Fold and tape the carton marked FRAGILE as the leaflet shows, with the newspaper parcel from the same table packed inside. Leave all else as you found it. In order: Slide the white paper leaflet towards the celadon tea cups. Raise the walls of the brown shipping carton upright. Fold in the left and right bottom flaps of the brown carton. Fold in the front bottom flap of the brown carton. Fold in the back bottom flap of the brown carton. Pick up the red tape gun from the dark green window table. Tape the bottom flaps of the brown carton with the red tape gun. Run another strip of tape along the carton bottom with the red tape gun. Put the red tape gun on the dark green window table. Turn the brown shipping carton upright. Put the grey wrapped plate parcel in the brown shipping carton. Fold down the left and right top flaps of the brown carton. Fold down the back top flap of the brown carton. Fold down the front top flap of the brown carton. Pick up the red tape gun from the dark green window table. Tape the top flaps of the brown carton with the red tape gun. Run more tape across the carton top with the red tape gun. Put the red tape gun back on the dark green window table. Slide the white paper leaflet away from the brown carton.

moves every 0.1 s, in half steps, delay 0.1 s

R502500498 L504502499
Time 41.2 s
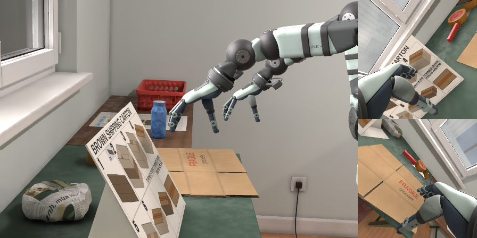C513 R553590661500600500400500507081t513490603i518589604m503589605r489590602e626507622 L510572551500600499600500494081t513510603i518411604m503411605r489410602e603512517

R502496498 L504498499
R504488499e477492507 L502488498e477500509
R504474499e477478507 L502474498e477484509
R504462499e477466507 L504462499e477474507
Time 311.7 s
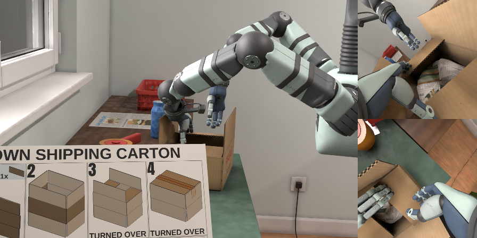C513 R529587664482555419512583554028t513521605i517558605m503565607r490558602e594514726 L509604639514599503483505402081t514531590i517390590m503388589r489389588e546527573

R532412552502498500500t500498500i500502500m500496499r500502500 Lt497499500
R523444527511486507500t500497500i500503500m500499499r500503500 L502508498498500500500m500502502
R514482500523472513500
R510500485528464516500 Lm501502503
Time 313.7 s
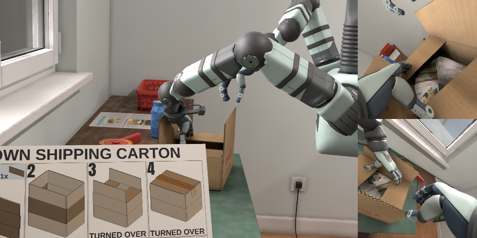C513 R545574659490599493408494538030t512518605i518561605m503561605r490561602e605498703 L509606638513599501482503402081t512531588i517390590m504389590r489389588e546527573

R514504488526468517500e500494468 Lt498499501m500505503
R509504493515480512500
hold
R502502502500500500500
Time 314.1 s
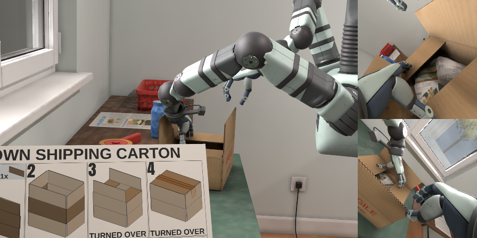C513 R546574657482598503404482521030t512518605i518561605m503561605r490561602e606497700 L509606638513599501482503402081t512531588i517390590m504390591r489389588e546527573

hold
hold
R504512499500502498500 Lm499503502
R506524497502502498500 Lt499499501
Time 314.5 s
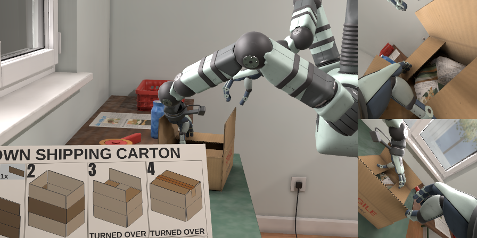C513 R546575657482598503404482522030t512518605i518561605m503561605r490561602e605497699 L509606638513599501482503402081t512531589i517390590m504390591r489389588e546527573

R506534497
R504534499
R504522502
hold
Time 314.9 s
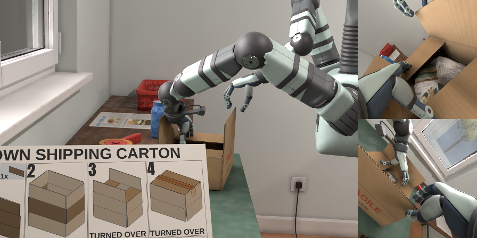C513 R547581657483598505404483522030t512518605i518561605m503561605r490561602e602498696 L509606638513599501482503402081t513531589i517390590m504390591r489389588e546527573

R502502502
Rt500503500i500499500m500498500r500498500
Rt500506500i500495500m500495500r500495500 Lm499503501
Rt500506500r500495500
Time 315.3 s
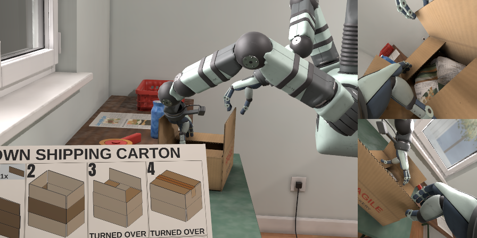C513 R547582657483598505404483522026t513520605i517559605m503559605r490559602e602498696 L509606638513599501482503402081t513531589i517390590m503390591r489389588e546528573

Rt500506500i500495500m500495500r500495500
Rt500505500i500495500m500495500r500495500 Lm499502501
Rt500505500i500495500m500495500r500495500
Rt500505500i500495500m500495500r500495500
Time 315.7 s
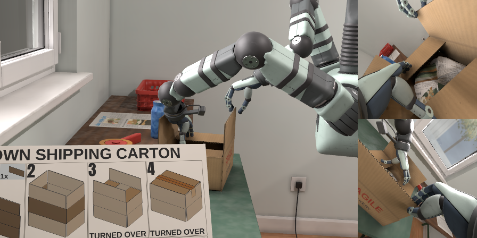C513 R547582657483598505404483522013t513527605i517553605m503552605r490553602e602498696 L509606638513599501482503402081t513531589i517390590m503390591r489389588e546527573

Rt500505500i500495500m500495500r500495500 Lm499502502
Rt500505500i500495500m500495500r500495500
Rt500505500i500495500m500494500r500494500
Rt500506500i500494500m500494500r500494500
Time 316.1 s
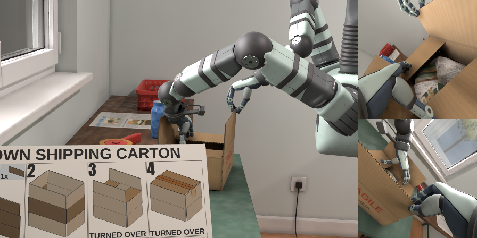C513 R547582657483598505404483522002t513532605i518547606m503547606r490547603e602498696 L509606638513599501482503402081t513531589i517390590m503390591r489389588e546527573

Rt500502499i500496500m500499499r500499499 Lt499500501
Rt502519492i499491496m501496497r500496498
Rt505534480i499483490m501491494r501494497 Lm499502501
R500502502t507541470i498477485m501487492r501493497 Lt498499501
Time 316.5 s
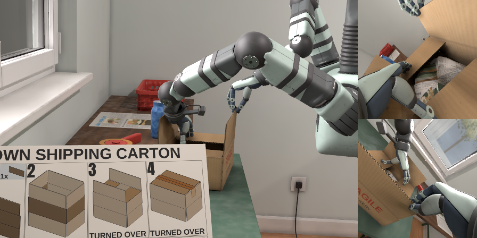C513 R547582657483598504404483522000t513535604i517545605m503546605r489546602e602498696 L509606638513599501482503402081t513531589i517390590m503390591r489389588e546528573

R485504506499500494500t507540471i499477486m501487493 Lt497499501
R470506510498502488500t507539472i499476486r501492497
R464510512496502487500 Lt498500500
R464514514496500487500m503487493 Lm500502501
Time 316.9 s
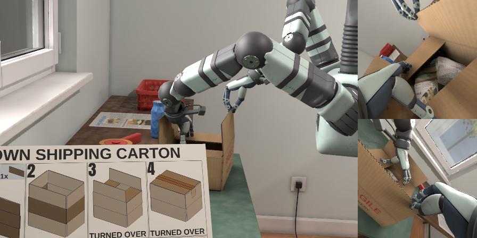C513 R542582658490599503403490522000t512535604i517545605m501545605r489546603e599500699 L509606638513599501482503402081t512531590i517390590m503389591r489389588e546527573

R466518514496500485500
R466520514498502486500r502490496
R466524512498502488500
R470526510498502488500
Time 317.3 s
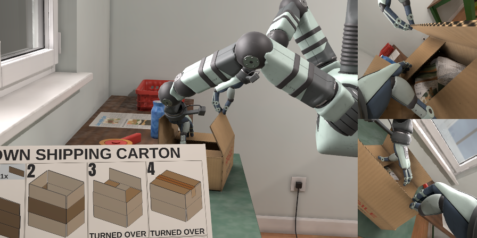C513 R535585659501600500403501522000t513536604i518546605m506546606r489548604e593504702 L509606638513599501482503402081t512531590i517390590m503390591r489389588e546528573

R481520508t506537473m499485491r502488494 Lt498499499
Lm500501501
hold
R499506506 Lt499499500
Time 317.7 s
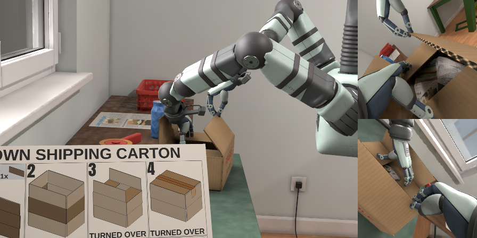C513 R533587660505600499403505522000t512537603i518546606m502546606r489548604e591505703 L509606638513599501482503402081t512531588i517390590m503389591r489389588e546528573

R497506506t505529483i499480490m502488494r501491496
R489506507501498506500t501511496i499493497m501496498r500497499 Lt500500501
R481506508503494510500t500499500i500501500m500501500r500501500 Lt501500500
R475518507502490514500 Lt501500501
R473530507504488517500
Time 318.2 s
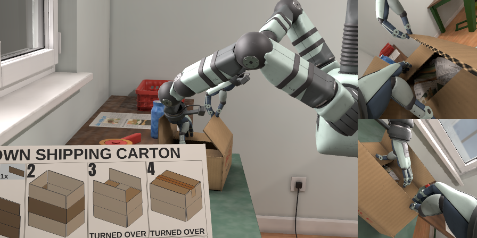C513 R530588661501600500402501519002t512533604i517548606m503548607r489549604e590507704 L509606638513599501482503402081t512531588i517390590m502389591r489389588e546528573

R477536507502486514500e470524500
R483540506502486514500t501502499i500501500m500502500r500503500 Lm501502502
R489542507502488516500t501498499i500505499m500505499r500506499 Lm502502502
R496540503500490514500t500493499i500509499m500508499r500508499
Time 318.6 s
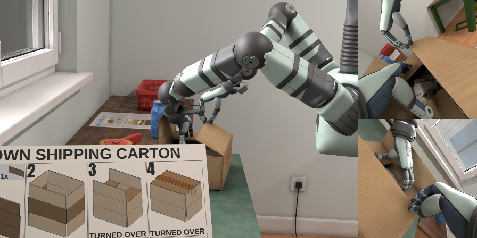C513 R525595662490599501401490509006t513531604i517549606m502549606r489550604e585511705 L509606638513599501482503402081t512531589i517390590m503389591r489389588e546528573

R498536502501494510500t500490499m501507499
R502532502501498506500t500489500i500504500
R516522498t500489501r500501499 Lm501502501
R531510494500500502500t500489502
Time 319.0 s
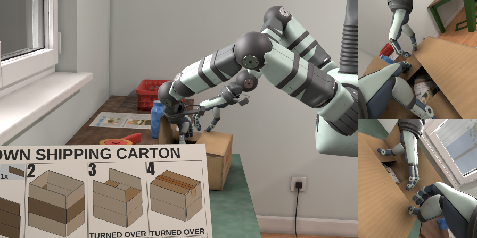C513 R524601662483599502402483506018t513526602i517557605m503556605r489557603e583513704 L509606638513599501482503402081t513531589i517390590m504389591r489389588e546527573

R539504491t500490502
R539504493t500490502
R527506495t500491502 Lm501502501
hold
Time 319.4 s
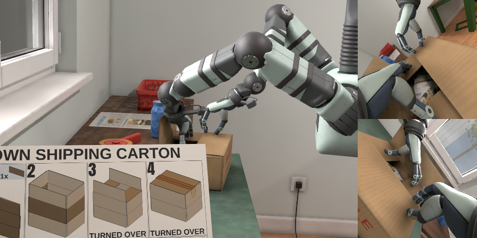C513 R530601660482598501402482506022t513522603i517556605m503557605r489557602e584510702 L509606638513599501482503402081t513531589i517390590m504389591r489389588e546527573

Rt500492502
hold
Rt500492502 L504500501
R508508501t500491502 L504474502498500500500
R510508499t500491502 L501446504496498499500m500502501
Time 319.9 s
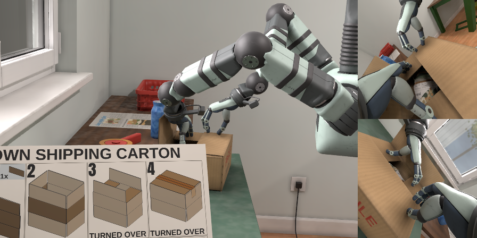C513 R531600660482598501402482506022t513522604i517556605m503557605r489557602e585510702 L509605638514599500482503402081t513531589i517390590m504389591r489389588e547526573

R512510500t500491502 L499432506494498501500m499500500
R514510500 L500430500494494503500t500498502i500502502m499501502r500502502
Rt500489502 L496438483497478506500t500495504i500505504m500505504r500505504
Rt500487502 L492444467503460508500t500492507i500508507m500508507r500509507
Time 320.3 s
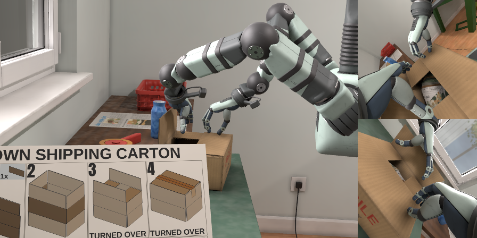C513 R532600660482598501402482506019t513525604i517556605m503557605r489557602e585510701 L508591638512599497487499401081t513530590i517391590m503391593r489390589e553518572

L491448459505452511500t500490508i500510508m500510507r500511508
Rt500486502 L489448458505450511500t500492506i500511508m500511507r500511508
Rt500486502 L489448460505450511500t500494503i500512507m500511506r500511507
Rt500486502 L489448460505450511500t500495502i500512506m500511505r500511505
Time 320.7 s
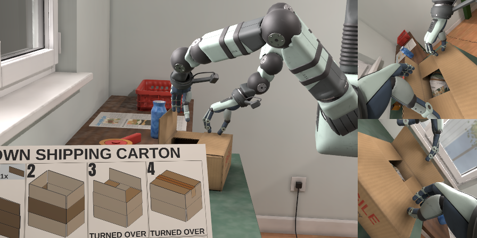C513 R532600660482598501402482506020t512524604i517556605m503557605r489557602e585510701 L505579629504600504523503403081t513520598i517402600m504403601r489402598e564511560

Rt500485501 L489446460503450510500t500495503i500511505m500511503r500511503e550482458
Rt500485501 L489452462503452510500t500494504i500511503m500511502r500511501
L485476478503454508500t500493503i500510501m500510500r500510500
Rt500485501 L477500491503454506500t500493503i500509500m500510500r500510500
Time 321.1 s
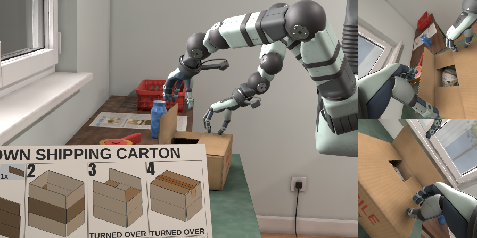C513 R532600660482598501402482506021t512523605i517556605m503557605r489557602e585510701 L502568620494600507556509418081t513514602i517417606m504417605r489416602e574507554

L472512496503454504500t500492502i500509500m500510500r500510500
L474514497503454504500t500491501i500509500m500511500r500511500
L474514499503454506500t500489501i500511500m500511500r500511500
L474514499501456506500t500489500i500510500m500511500r500511500
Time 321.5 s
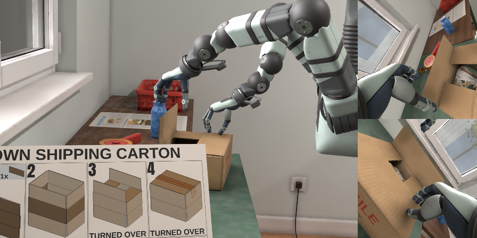C513 R532600660482598501402482506022t513522605i517556605m503557605r489557602e585510702 L495571618489599507581513443061t513503605i517429606m504430605r489429602e574504559

Rt500487501 L474514499501456504500t500489500i500504500m500505500r500505500
L478512499503458504500t500489500i500504500m500504500r500505500
L488506500501474504500t500489500i500504500
L498502502500490502500t500497500r500502500
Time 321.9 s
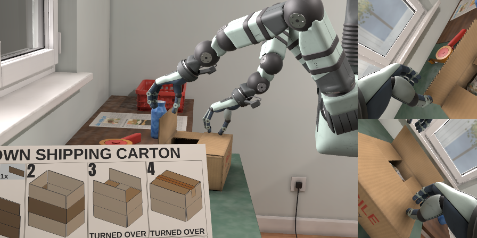C513 R532600660482598501402482506022t513521605i517556605m503557605r489557602e585510701 L489573617484599504594517471040t513490605i517436606m504438605r489438602e572503568

Lt501483497i500512497m500506498
Lt500499500i501501500m500501500
Lt500499500
Rt499488501 L504508502t499503501
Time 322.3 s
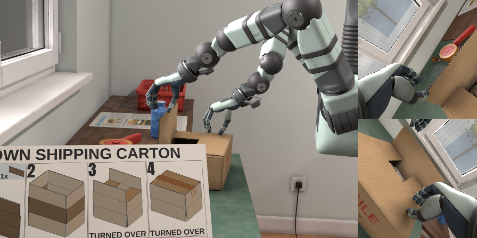C513 R532600660482598501402482506022t513522605i517556605m503557605r489557602e585510701 L489574617483599504595517473026t513480604i518443605m504441605r489439602e572503568

L506520503502500500500
L506530503m500499500
L504532502
L504520502
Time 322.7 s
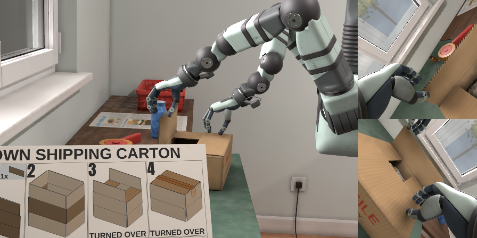C513 R532600660482598501402482506022t512522605i517556605m503557605r489557602e585510701 L490578617483598505595517473030t512482605i518440606m504440605r489439602e570504568

hold
hold
L502500502t500497500i500503500m500502500r500501500
Lt500494500i500506500m500505500r500504500
Lt500494500i500506500
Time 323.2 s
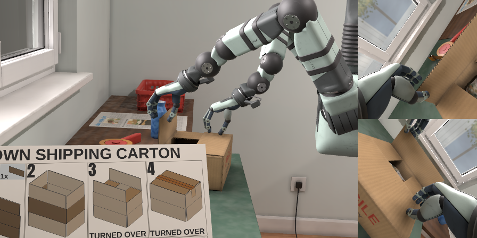C513 R532600660482598501402482506022t512522605i517556605m503557605r489557602e585510701 L490580617483598505595517473028t512481605i518441606m504440605r489439602e569504568

Lt500495500i500507500m500505500r500504500
Lt500495500i500507500m500505500r500504500
Lt500495500i500507500m500505500r500504500
Lt500495500i500507500m500505500r500504500
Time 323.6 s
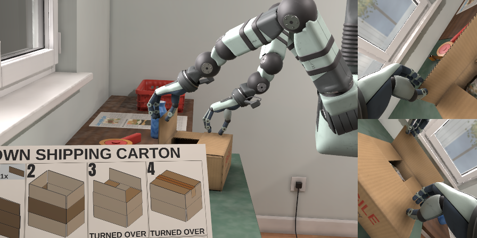C513 R532600660482598501402482506022t512522605i517556605m503557605r489557602e585510701 L490580617483598505595517473014t513474605i518450606m504447605r489445602e569504568

Rt500489500 Lt500495500i500507500m500505500r500504500
Lt500495500i499506499m500505500r500504500
Rt500489501 Lt500495500i499503499m500505500r500505500
L506500501t500499500m500505500r500505500
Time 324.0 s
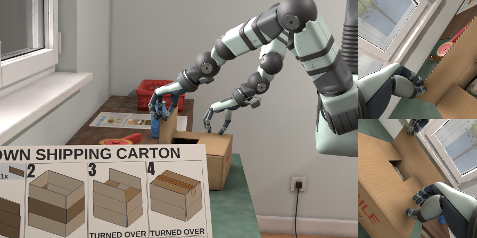C513 R532600660482598501402482506022t513521604i517556605m503557605r489557602e585510701 L490580618483598505595517473003t513470605i518456606m504453605r489450602e569504568

Rt500490502 L520504499500500502500t500497499i500503499m500501500r500505500
L533508494501500504500t502481492i499514494m500503497r500507500
L539510493501500504500t505466481i498522489m500507495r500508500
L537512491501500504500t507458471i497529482m501511493
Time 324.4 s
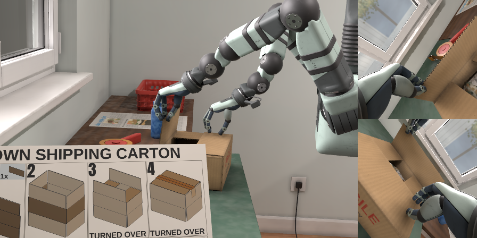C513 R532600660482598501402482506023t513521604i517556605m503557605r489557602e585510701 L494580617481598506594520473000t512468604i517457606m504456604r489457602e572503566

R506510501t500491501 L539518493t507460472i497530482r502507497
L541524495500502502500t507461473m502509495r502509496
Rt500492501 L539530497499502504500r502508496
Rt500493501 L534534500500500502500t506460472r501506497
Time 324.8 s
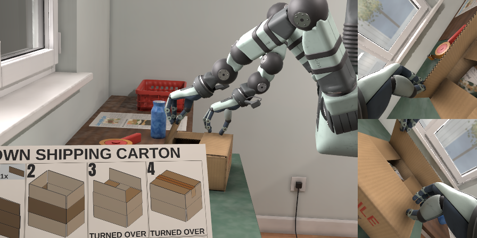C513 R532600660483598501402483506023t512521604i517556605m503557605r489557602e585510701 L501583615477597507593524473000t513467604i518457606m503458603r489460602e575502563

L522528503
hold
Rt501493501 L505516505
Li496528483m499507496
